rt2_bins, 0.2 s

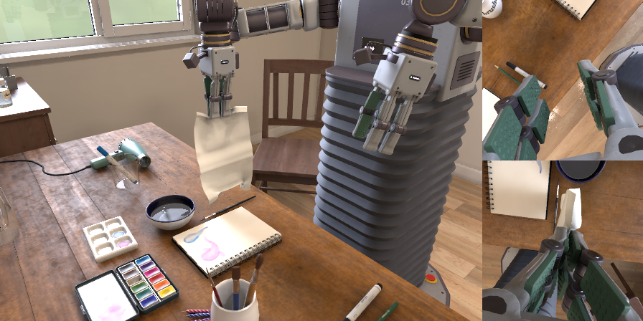R 575 -125 272, 0 0 -100, -16 -99 0, 2. L 472 223 289, 21 -15 -97, -57 -82 0, 45. Camera 1019 552 535, -54 -72 -44, -80 61 -2

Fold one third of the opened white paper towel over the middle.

0 128 128 128 128 128 128 249 128 128 128 128 128 128 153
